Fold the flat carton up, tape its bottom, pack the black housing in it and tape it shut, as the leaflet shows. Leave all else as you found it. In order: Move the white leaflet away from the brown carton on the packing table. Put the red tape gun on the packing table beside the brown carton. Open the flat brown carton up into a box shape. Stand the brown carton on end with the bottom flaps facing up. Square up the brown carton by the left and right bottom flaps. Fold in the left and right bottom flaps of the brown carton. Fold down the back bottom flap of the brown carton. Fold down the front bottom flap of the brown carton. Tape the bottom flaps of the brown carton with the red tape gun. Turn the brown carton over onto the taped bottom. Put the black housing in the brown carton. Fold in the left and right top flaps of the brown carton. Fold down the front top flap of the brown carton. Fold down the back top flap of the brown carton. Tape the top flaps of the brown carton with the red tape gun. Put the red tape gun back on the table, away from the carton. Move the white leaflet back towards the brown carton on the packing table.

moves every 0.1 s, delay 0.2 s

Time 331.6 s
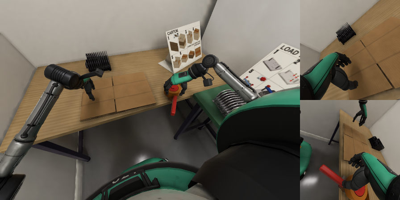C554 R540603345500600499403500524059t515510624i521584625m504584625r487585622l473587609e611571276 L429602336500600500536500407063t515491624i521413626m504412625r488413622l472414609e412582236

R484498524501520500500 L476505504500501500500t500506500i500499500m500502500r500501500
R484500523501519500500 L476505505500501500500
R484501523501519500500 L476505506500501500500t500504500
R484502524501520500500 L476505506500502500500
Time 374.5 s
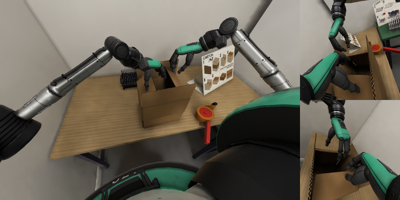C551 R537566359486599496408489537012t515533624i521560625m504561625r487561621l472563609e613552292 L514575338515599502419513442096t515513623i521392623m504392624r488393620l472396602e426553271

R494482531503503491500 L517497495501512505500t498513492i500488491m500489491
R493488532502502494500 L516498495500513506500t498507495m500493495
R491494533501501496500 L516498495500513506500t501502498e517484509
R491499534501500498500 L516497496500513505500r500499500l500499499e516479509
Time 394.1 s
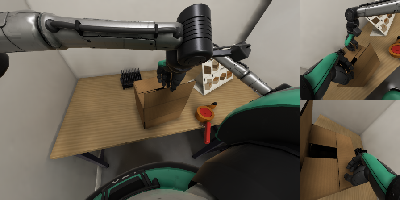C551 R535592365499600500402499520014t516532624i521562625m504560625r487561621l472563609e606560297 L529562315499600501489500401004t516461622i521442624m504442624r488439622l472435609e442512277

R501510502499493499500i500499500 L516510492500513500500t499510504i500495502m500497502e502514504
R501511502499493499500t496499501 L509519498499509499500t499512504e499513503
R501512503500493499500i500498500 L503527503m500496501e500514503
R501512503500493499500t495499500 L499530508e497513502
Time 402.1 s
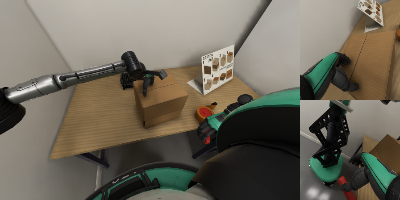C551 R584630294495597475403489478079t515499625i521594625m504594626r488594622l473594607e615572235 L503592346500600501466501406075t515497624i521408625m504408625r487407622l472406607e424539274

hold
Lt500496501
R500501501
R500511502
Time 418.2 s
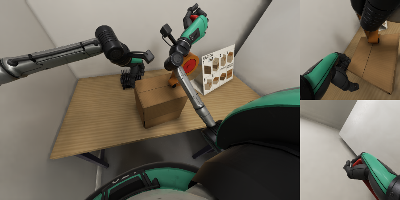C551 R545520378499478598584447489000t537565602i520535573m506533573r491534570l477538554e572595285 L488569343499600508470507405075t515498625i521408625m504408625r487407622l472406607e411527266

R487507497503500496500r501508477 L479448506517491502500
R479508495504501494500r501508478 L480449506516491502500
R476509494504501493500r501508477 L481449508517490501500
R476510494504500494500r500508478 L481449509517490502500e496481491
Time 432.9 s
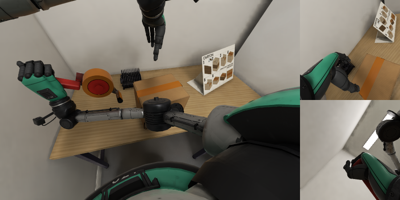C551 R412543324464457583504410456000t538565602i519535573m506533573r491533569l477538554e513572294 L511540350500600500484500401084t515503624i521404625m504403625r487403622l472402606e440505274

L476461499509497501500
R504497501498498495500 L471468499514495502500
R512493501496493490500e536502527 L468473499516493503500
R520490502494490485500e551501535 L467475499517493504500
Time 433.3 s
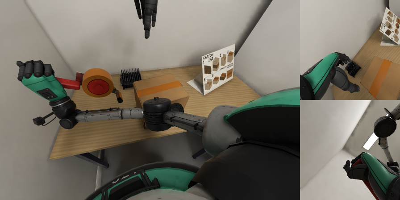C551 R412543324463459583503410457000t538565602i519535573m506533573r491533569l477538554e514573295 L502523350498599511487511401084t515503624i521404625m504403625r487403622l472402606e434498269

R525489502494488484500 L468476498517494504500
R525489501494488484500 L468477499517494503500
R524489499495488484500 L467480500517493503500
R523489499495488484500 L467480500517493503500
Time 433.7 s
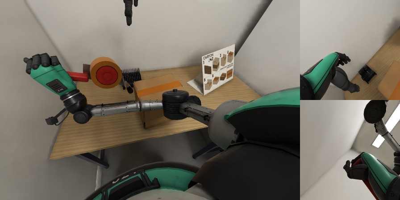C551 R420540325444475579492407465000t538565602i519535573m506533573r491533569l477538554e534573307 L487512351491593535496535406084t515503624i521404625m504403625r487403622l472402606e422494261

R524490499495488484500i502508481e549484518 L468477499517493503500
R526491500495488485500 L468475498517493504500
R528492501495487485500 L467476499517493504500
R530494501495487484500 L465477500517493503500
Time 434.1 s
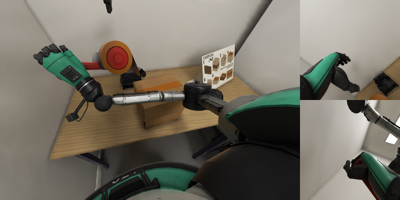C551 R430537324428494569479407469000t538565602i520535573m506533573r491533569l477538554e554568314 L473502351482581556502557418084t515503624i521404625m504403625r487403622l472402606e414493254

R531495500496487484500 L465477501517493503500
R533497500497487484500i501508481 L473482500513495503500e488500488
R536500502497487485500m499509482 L487491500
R534501503498489487500 L497497500502499500500
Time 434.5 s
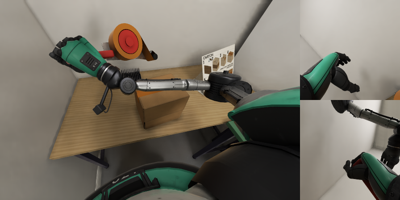C551 R442536324417513554467411470000t538565602i520535573m506533573r491533569l477538554e575558316 L459493352473566571506574433084t515503624i521404625m504403625r487403622l472402606e407494248

R526503503499492490500
R519503503501494493500
R515503502501495494500
R514502501501494494500 L499499499
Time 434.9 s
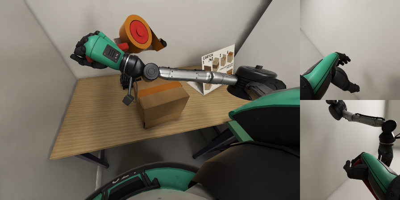C551 R453538325413525542460414468000t538565602i520535573m505533573r491533569l477538554e589554312 L458493352473564572507575435084t515503624i521404625m504403625r487403622l472402606e406494248

R514501500501494494500e508527483
R517505503501496493500
R523508505502496494500
R526508506503496495500
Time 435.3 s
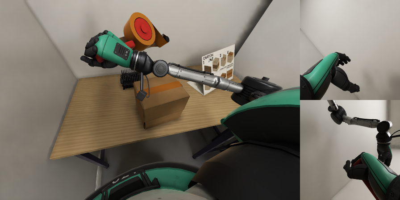C551 R459539325412531535457417465000t538565602i520535573m505533573r491533569l477538554e593565305 L458492352473564572507575435084t515503624i521404625m504403625r487403622l472402606e407494248

R526508505503495496500m500509482
R525507503503495495500r500509478
R532513503504494494500
R539517503506493494500
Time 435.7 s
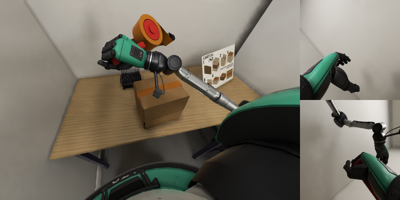C551 R470544326411534530456419461000t538565602i520535573m505533573r491533569l477538554e594578293 L458492352473564572507575435084t515503624i521404625m504403625r487403622l472402606e407494248

R530512502505495496500
R513503501
R501499500502499498500i501508481
hold
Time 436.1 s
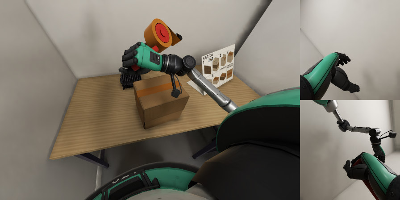C551 R481549327410536526456422455000t538565602i520535573m506533573r491533569l477538554e597581284 L458492352473564572507575435084t515503624i521404625m504403625r487403622l472402606e406494248

hold
hold
R501498500
L501499498
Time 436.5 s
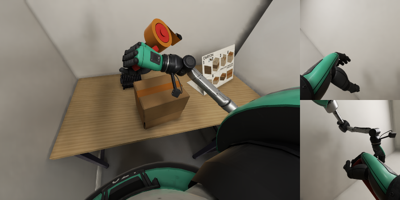C551 R481549327410536525456422455000t538565602i520535573m506533573r491533569l477538554e598581285 L458492352473564571507575435084t515503624i521404625m504403625r487403622l472402606e407494248

Ri500508481 L501499498
hold
L500499499
hold
hold
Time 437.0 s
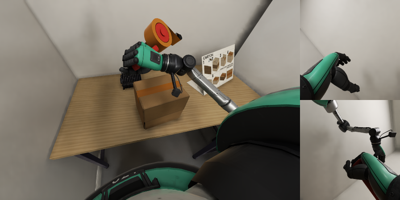C551 R481549327410536525456422455000t538565602i519535573m506533573r491533569l477538554e598581285 L459492352473564572507575435084t515503624i521404625m504403625r487403622l472402606e407494248

R520510502504498497500e511497491
R539521504507496495500i501508481e517499478
R549527505508496495500e517500472
R548527504509496496500e514500474
R547530504509497495500e513499475
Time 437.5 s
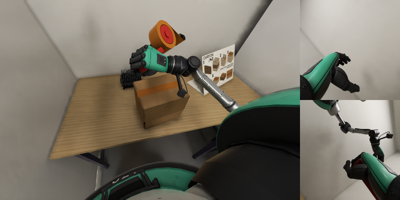C551 R491554328410537524456426450000t538565602i519535573m506533573r491533569l477538554e602582277 L459492352473564572507575435084t515503624i521404625m504403625r487403622l472402606e407493248

R547531504508499494500e513498475
R545531502507500493500e512496475
R544531499507501492500e512495475
R543531497506502491500e512493474
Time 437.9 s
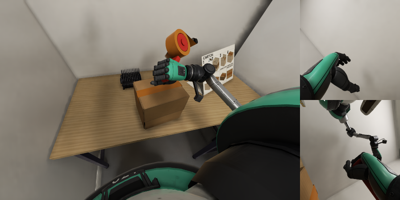C551 R513568331412539526453434441000t538565602i519535573m506533573r491533569l477538554e607583265 L459492352473564572507575435084t515503624i521404625m504403625r487403622l472402606e407493248

R542533495503503489500
R540535491501503488500
R538536488499504487500
R536537486496504486500e510487473
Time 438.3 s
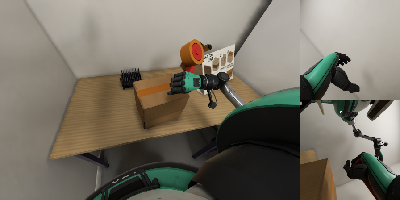C551 R531583329418548531444442441000t538565602i519535573m506533573r491533569l477538554e610581254 L459492352473564572507575435084t515503624i521404625m504403625r487403622l472402606e406493248

R535537483494503486500e511484476
R533538481492502485500e510484479
R530538480490501485500e509486483
R528538479489501486500e509485487
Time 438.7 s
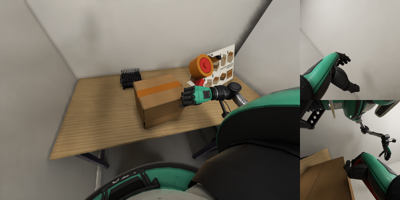C551 R544597323427562531433447448000t538565602i519535573m506533573r491533569l477538554e614576243 L459492352473564572507575435084t515503624i521404625m504403625r487403622l472402606e407494248

R528538478488500487500
R529538477487499487500
R530537476486498487500
R529537476486498488500
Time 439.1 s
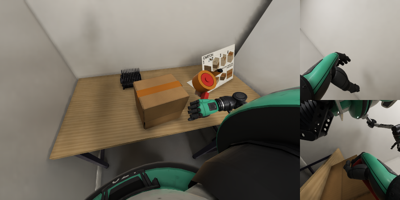C551 R557614314440578518424451458000t538565602i519535573m506533573r491533569l477538554e617571239 L459492352473564572507575435084t515503624i521404625m504403625r487403622l472402606e407493248

R527536478485498489500e508488506
R526537477485497489500
R526536478487497490500i502508481
R517523486493498493500
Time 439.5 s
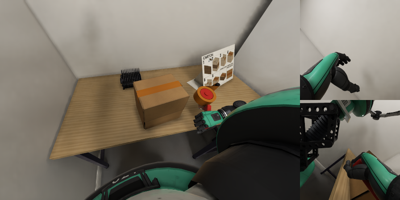C551 R569631304452587497418453468000t538565602i519535573m506533573r491533569l477538554e619567242 L459492352473564572507575435084t515503624i521404625m504403625r487403622l472402606e407493248

R506507495
hold
R499498500i501508481m499509482
hold
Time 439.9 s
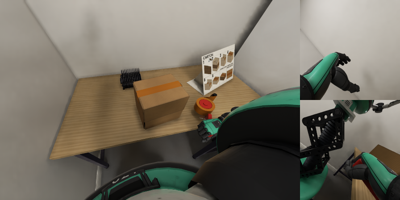C551 R575639298458589485415455471000t538565602i520535573m506533573r491533569l477538554e619567244 L459492352473564572507575435084t515503624i521404625m504403625r487403622l472402606e406494248

R500499500502500499500
R500501500
R500512499
R500523497
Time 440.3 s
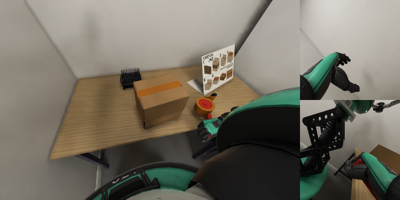C551 R575639298458590485415456471000t538565602i520535573m505533573r491533569l477538554e619567244 L459492352473564572507575435084t515503624i521404625m504403625r487403622l472402606e407494248

R500529496m500509482
R499528497e494510504
R499523498e496507504
R500517499
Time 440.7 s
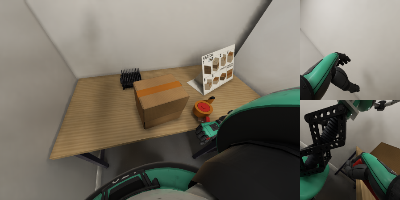C551 R575651297458589485415455471000t538565602i520535573m505533573r491533569l477538554e617572247 L459492352473564572507575435084t515503624i521404625m504403625r487403622l472402606e407494248

R500514499
R500511499
R500507499
hold
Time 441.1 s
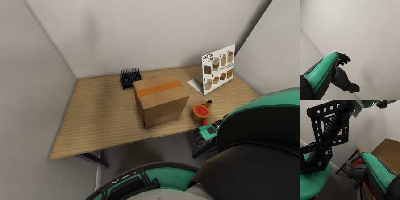C551 R575657296458589485415455471000t538565602i520535573m505533573r491533569l477538554e615575249 L459492352473564572507575435084t515503624i521404625m504403625r487403622l472402606e407493248

Rt495509495
hold
hold
Rt496509495
R501499499
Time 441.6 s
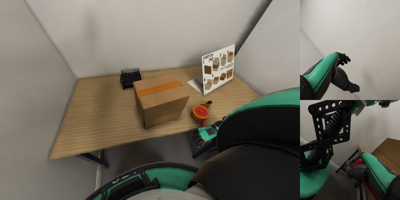C551 R575658297459590487415457470000t538565602i520535573m505533573r491533569l477538554e615575248 L459492352473564572507575435084t515503624i521404625m504403625r487403622l472402606e407493248

hold
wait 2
Rt499499501i501503497m500505494r499505491
Rt498487511i501502519m500502503r500501498l501499501
Rt494464522i502521545m499518533r499502515l502496515
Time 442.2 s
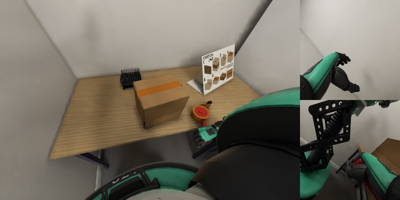C551 R575658296459590487415457470000t538564603i520535574m505533573r491533569l477538554e615575248 L459492352473564572507575435084t515503624i521404625m504403625r487403622l472402606e407493248

Rt487442520i502558549m499547548r497532547l500506541
Rt482444509i503563528m498566541r496558551l495541551
Rt483459499i500546504m499553517r498567529l493565532
Rt489480496r500538505l496553506
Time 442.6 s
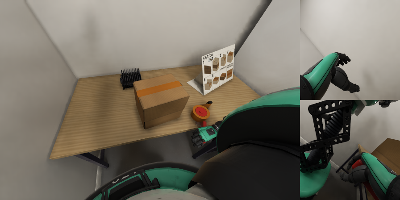C551 R575657297459590487415457470075t523501626i523594627m504589626r487576623l476560607e615575248 L459492352473564572507575435084t515503624i521404625m504403625r487403622l472402606e407493248

Ri498507498m500510499r501518498l499526494
Rr500508499l500510496
Rr500505499l500504498
Rl500503498
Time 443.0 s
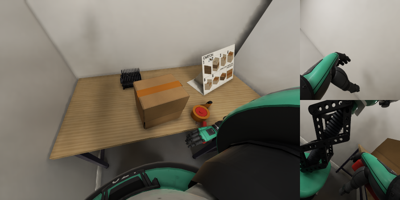C551 R575657297459590487415457470096t515488623i521606624m504606625r487606622l472602604e615575248 L459492352473564572507575435084t515503624i521404625m504403625r487403622l472402606e407493248

Rl500503499
hold
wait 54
R500501499499500499500t500503501i500497501m500496500r500498500l500498502
R503501499497500493500t500501501i500498501m500498500l500499501
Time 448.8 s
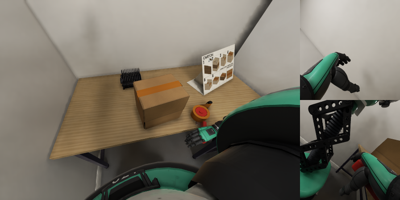C551 R575657297459590487415457470096t515488623i521606624m504606625r488607622l472604602e615575248 L459492352473564572507575435084t515503624i521404625m504403625r487403622l472402606e407493248

R506501498495499487500
R507500498494499483500
R507499499494499482500
R507496500494499482500
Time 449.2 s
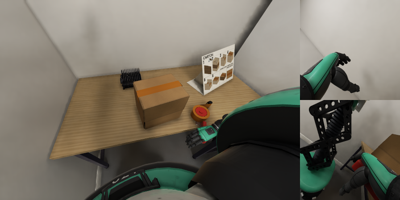C551 R578658296474595482409470471096t515489623i521604625m504604625r488605622l472603603e618571249 L459492352473564572507575435084t515503624i521404625m504403625r487403622l472402606e407493248

R507491500494499484500
R504480500496499489500
R502468500
R499459501
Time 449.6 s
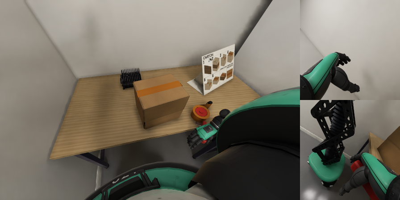C551 R581652295497597474405489471096t515489623i521604625m504604625r488605622l472603603e621564252 L459492352473564572507575435084t515503624i521404625m504403625r487403622l472402606e407493248

R497456504e499500482
R492456509499503500500e493512481
R487458515499507500500e490518485
R484460519499509500500e493513495
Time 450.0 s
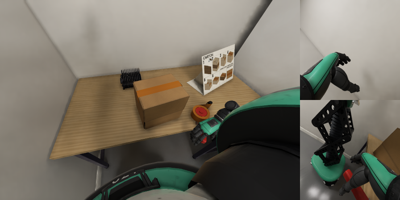C551 R580636297496597475404489473096t515489623i521604625m504604625r488605622l472603603e622563246 L459492352473564572507575435084t515503624i521404625m504403625r487403622l472402606e407494248

R484464520500510500500e497507502
R489477514
hold
hold
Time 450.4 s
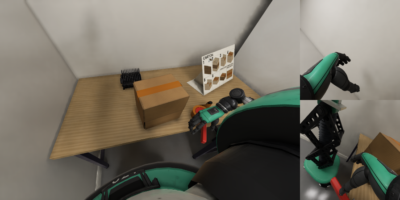C551 R574622304494597475402490484096t515489623i521604625m504604625r488605622l472603603e620566245 L459492352473564571507575435084t515503624i521404625m504403625r487403622l472402606e407494248

hold
hold
R500499500 L500500500 B500495500
B498485500
B497474500
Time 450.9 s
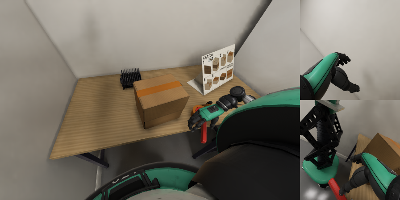C551 R574622304494597475402489484096t515489623i521604625m504604625r488605622l472603603e621566245 L459492352473564572507575435084t515503624i521404625m504403625r487403622l472402606e407493248

B496466500
B495460500
L504500501500500501500 B494458500
B495458500
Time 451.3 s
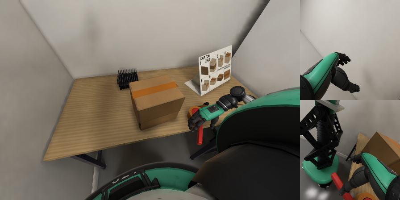C551 R574622304494597475402490484096t515489623i521604625m504604625r488605622l472603603e623566246 L459492352473564572507575435084t515503624i521404625m504403625r487403622l472402606e409493249

B496462500
B496468500
B497477499
R498499499500501500500 B498487499
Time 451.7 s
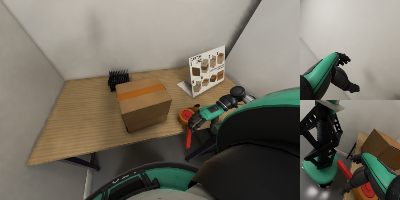C551 R573622304493597475402489484096t515489623i521604625m504604625r488605622l472603603e620566245 L459492352472564572506575435084t515503624i521404625m504403625r487403622l472402606e406493248

hold
hold
hold
hold
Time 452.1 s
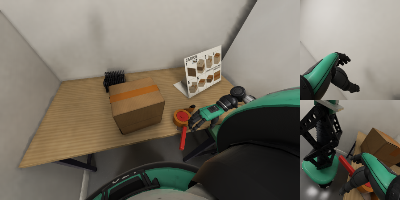C551 R573622304493597475402489485096t515489623i521604625m504604625r488605622l472603603e620566245 L459492352472564572506576435084t515503624i521404625m504403625r487403622l472402606e406493248

hold
hold
hold
hold
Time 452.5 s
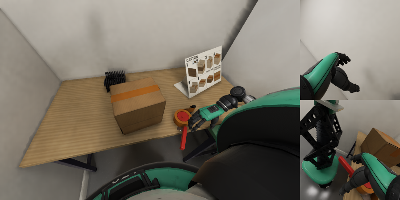C551 R574622304493597475402489485096t515489623i521604625m504604625r488605622l472603603e620566245 L459492352473564572506576435084t515503624i521404625m504403625r487403622l472402606e406493248

hold
hold
R496497506497502504500t500505501i500497501m500497500r500497500l500498501 L502500507497504494500t500497500i500504500m500504500r500503500l500502501
R491495513495504507500t500511501i500491501m500491500r500491500l500493503 L503501513494508488500t500492500i500510500m500509500r500509500l500507503
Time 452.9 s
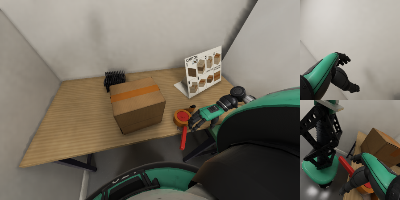C551 R574622304493597475402489485096t515489623i521604625m504604625r488605622l472603603e621566245 L459492352473564572506576435084t515503624i521404625m504403625r487403622l472402606e407493248

R488493517494505509500t500513501i500489500m500488500r500488500l500492504 L502502515493510485500t500489500i500513500m500512500r500512500l500510503
R487493517494505509500i500490499m500488500r500488500l500495502 L501502514494511485500t500489500i500511500m500512500r500512500l500511502
R487493516493505509500i500491499m500488500r500488500l501494503 L501501512495511485500t500491500i500505500m500505500r500505500
R488494515493505509500i500489500m500488500r500489500l501491502 L502501510495512486500t500497500i500503500m500504500r500504500l500504500
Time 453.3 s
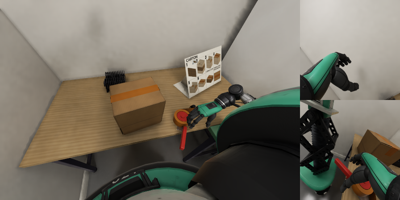C551 R569620309482593469403479492078t515500625i521593626m504594625r488594622l472596606e619568251 L460493356491573568510569428064t515494625i521415625m504414625r487413622l473412609e405498249

R488494515494505509500t500502498i500494500m500495500r500495500l500489502 L504503508495513487500t500502500i500501500m500500501
R488494515494505508500t500508499i500495500m500496500r500497500 L504505506496513487500t501494500i500505500m500503500
R487494514494505508500t500502500i500499500m500499500r500498500l500497500 L504507503496514487500t500499500i500501500m500501500
R487494514494505509500t500510500i500492500m500495500e495505513 L504508500496514487500t500495499i500502500m500502499e491514498
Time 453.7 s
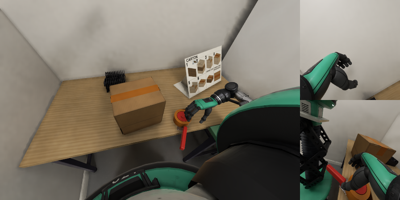C551 R564617316468587462406466501061t515506625i520582625m504582625r488583622l472584609e617571258 L463494360518577562510561421055t515489625i521420625m504419626r488419622l472417609e403503251

R488493514494505509500t500502500i501499500m500499500 L505510497496514487500t500501500i500498500m500499500
R489493515494505509500 L506513493497515488500t500501500m500499500
R488493516494505509500t499500500i500503500 L506516489497515488500
R487493517494505509500t500501500m500501500 L506519485497515488500
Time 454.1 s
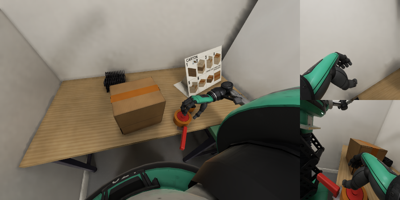C551 R557614322454577456412454512052t515512625i521579625m504579625r488581622l473583609e614574264 L466499359546574550503555416051t515486624i521420625m504420625r488419622l472417609e399510250

R488493517494505509500 L504522480496514487500
R488494517494505508500 L502527475496513487500
R488494515494505508500 L501534470496512486500
R487494514494505509500 L499540467496511486500e483539476
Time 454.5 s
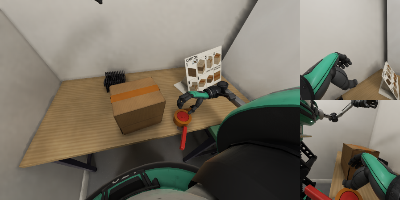C551 R552611329441566453420445523052t515513625i521580625m504580625r488581622l473583609e609578269 L469508350567565535496551414052t515486624i521420625m504419625r488419622l472417609e393522247

R486495514494505509500 L496544466496508485500e484537470
R487495514494505509500 L494544466496505485500
R487495514493505509500 L490546467496501485500
R488496514493505508500 L486547470497498485500
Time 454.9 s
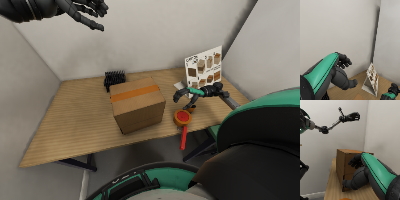C551 R546608334432555452428439532052t515513625i521580625m504580625r488581622l473583609e604582273 L469522338581553525496548412052t515486624i521420625m504419625r488419622l472417609e386538234

R489496513494505507500 L483545476498495485500
R490496512495504507500 L483541482499494487500
R490496511496504507500 L484537488501493488500
R490496512496504507500 L482535492503492489500
